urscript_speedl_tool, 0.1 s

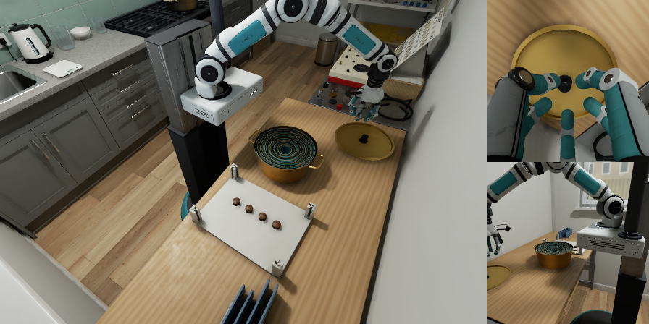R 502 677 886, -1 100 0, 73 1 69, 41, tips 0 -28 147, 27 -9 147, 17 23 147, -17 23 147, -28 -9 147. Base. Camera 835, -2 74 67, 100 3 0

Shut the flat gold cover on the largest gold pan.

speedl(in_tool([-0.111, 0.109, 0.136, 0.00, 0.00, 0.00]), a=5)
rq_move(189)
set_thumb([0.000, 0.000, 0.000])
set_index([0.000, 0.000, 0.000])
set_middle([0.000, 0.000, 0.000])
set_ring([0.000, 0.000, 0.000])
set_little([0.000, 0.000, 0.000])
set_base([0.000, 0.000, 0.00])
